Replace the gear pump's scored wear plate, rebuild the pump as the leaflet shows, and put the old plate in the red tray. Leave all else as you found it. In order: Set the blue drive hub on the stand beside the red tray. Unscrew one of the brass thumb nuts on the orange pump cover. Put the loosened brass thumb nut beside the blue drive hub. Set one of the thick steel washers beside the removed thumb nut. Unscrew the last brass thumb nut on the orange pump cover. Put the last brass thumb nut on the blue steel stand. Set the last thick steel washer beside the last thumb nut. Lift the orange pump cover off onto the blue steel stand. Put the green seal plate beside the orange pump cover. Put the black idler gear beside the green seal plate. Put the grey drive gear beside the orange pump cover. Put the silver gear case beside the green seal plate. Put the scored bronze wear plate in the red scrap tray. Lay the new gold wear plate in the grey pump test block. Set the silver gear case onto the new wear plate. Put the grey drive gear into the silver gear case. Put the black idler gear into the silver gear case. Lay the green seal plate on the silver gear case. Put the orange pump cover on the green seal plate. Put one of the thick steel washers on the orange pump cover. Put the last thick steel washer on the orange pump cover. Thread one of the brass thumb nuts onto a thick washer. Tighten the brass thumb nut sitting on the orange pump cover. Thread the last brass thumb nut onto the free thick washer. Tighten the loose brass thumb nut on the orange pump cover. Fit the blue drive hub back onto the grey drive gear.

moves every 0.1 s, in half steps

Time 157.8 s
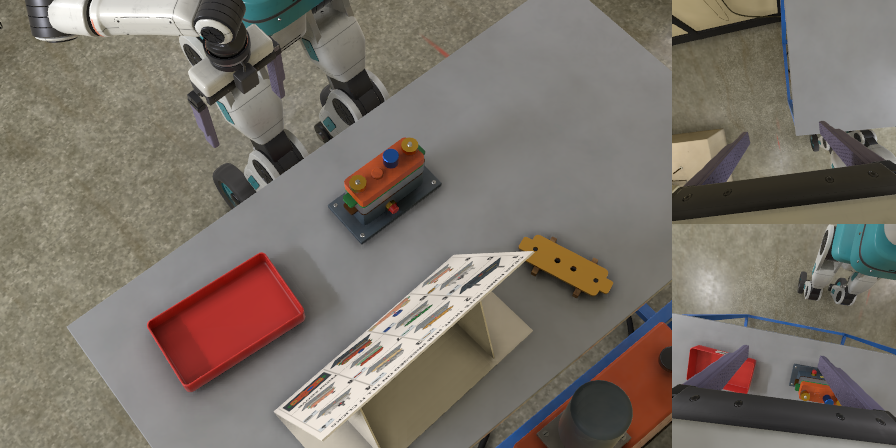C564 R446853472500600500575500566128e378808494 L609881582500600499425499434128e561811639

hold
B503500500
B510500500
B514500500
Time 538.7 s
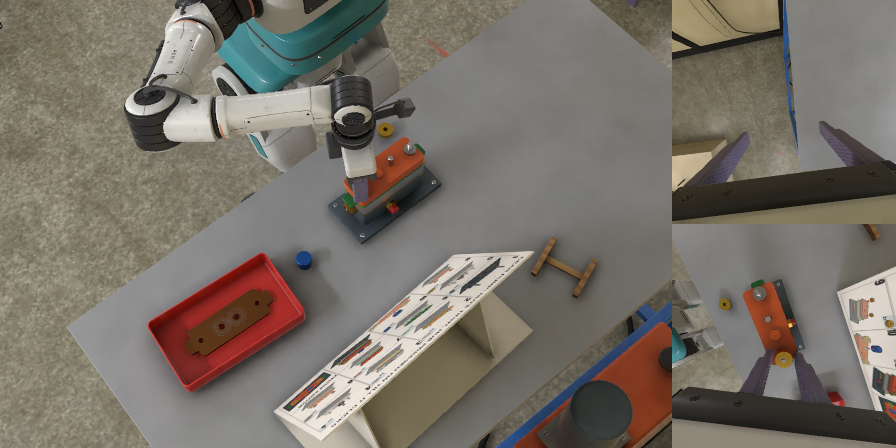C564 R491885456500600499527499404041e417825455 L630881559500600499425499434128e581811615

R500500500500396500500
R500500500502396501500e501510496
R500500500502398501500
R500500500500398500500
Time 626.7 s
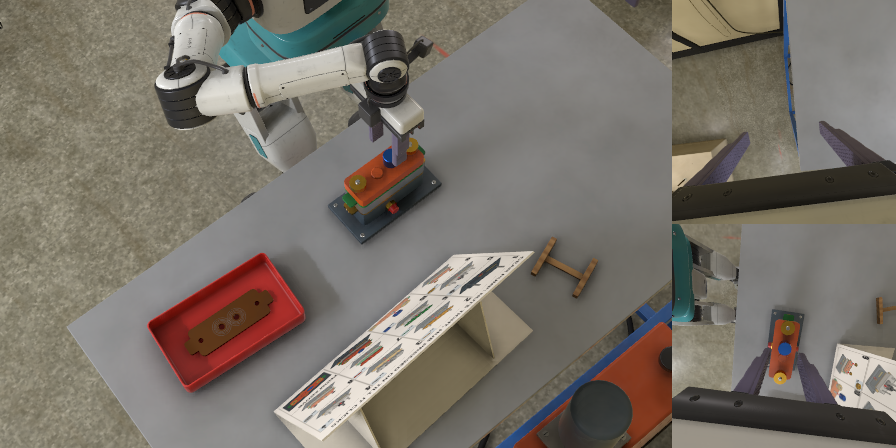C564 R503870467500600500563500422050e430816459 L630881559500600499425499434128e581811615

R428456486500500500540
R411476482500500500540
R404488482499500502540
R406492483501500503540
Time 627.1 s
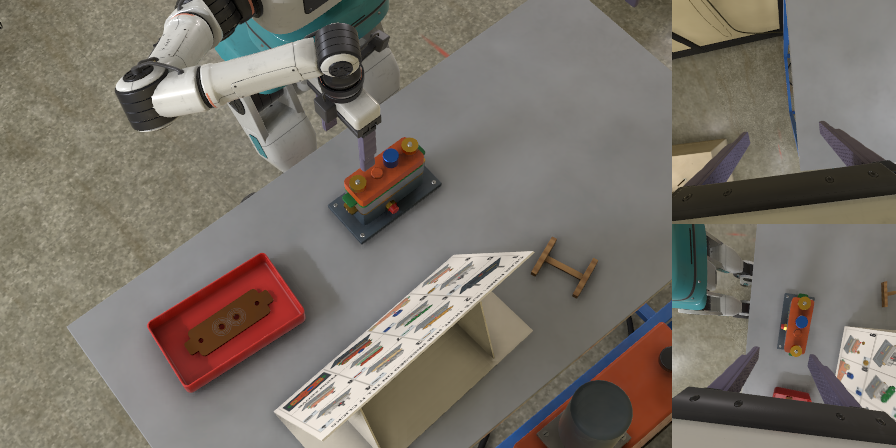C564 R485864463501600499563499422090e413818459 L630881559499600499425499434128e581811615

R408490483501500503538e422522509
R415490484
R423490485
R438492488
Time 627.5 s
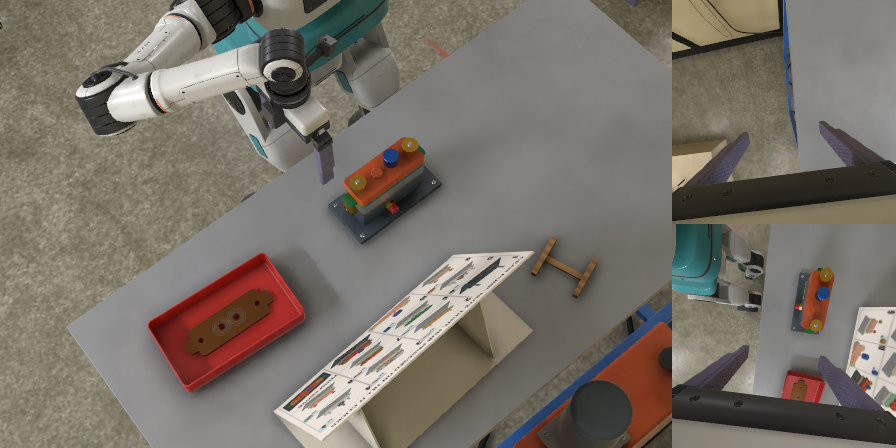C564 R466861460501600500563499422128e397824461 L630881559499600499425499434128e581811615

R452494490
R462496492
R474498495
R487500498
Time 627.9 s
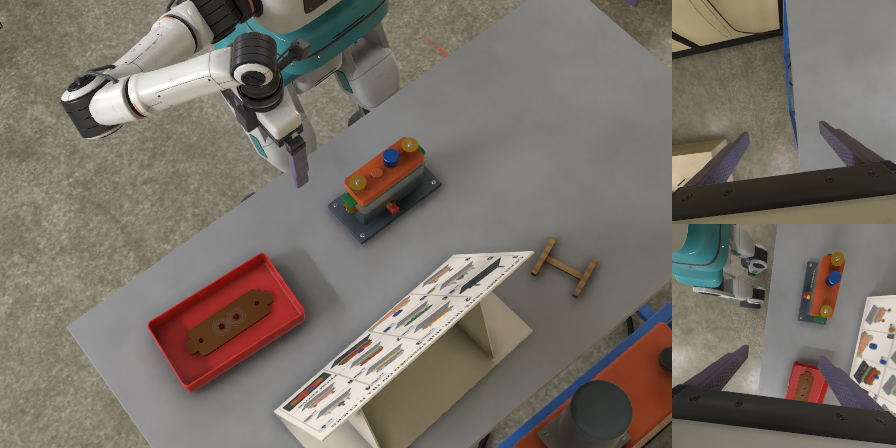C564 R457860458500600500563500422128e391828462 L630881559500600499425499434128e581811615

hold
hold
hold
hold
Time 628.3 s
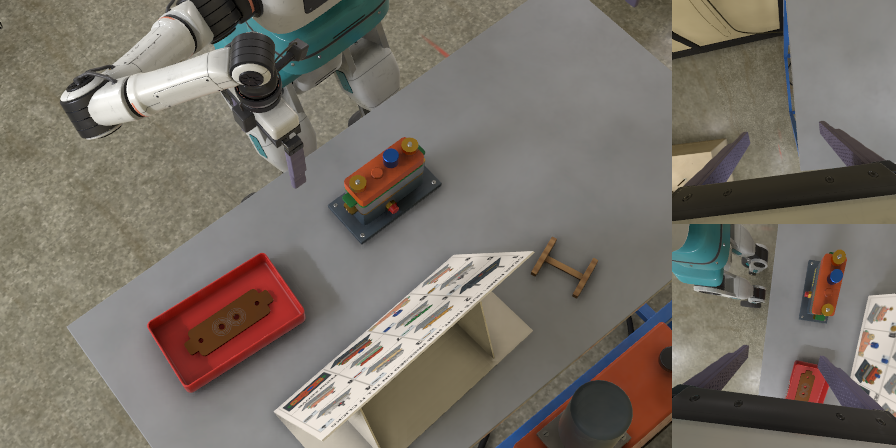C564 R457860458500600499563500422128e391828462 L630881559500600499425499434128e581811615

hold
hold
hold
hold
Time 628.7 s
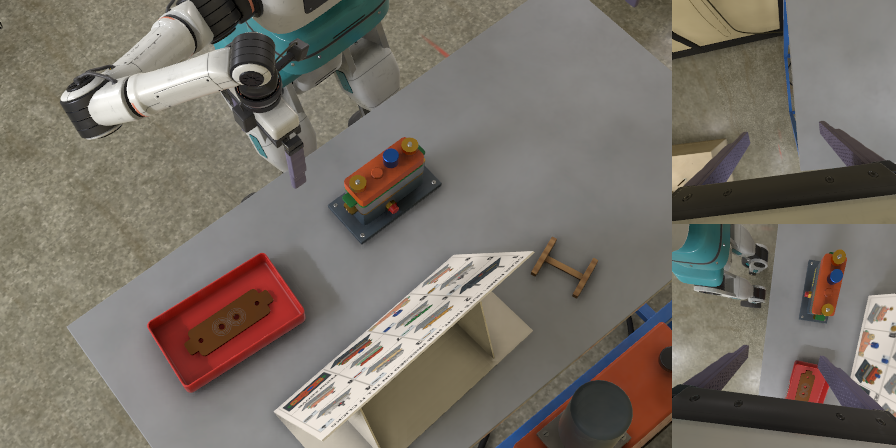C564 R457860458500600500563500422128e391828462 L630881559500600499425499434128e581811615

done
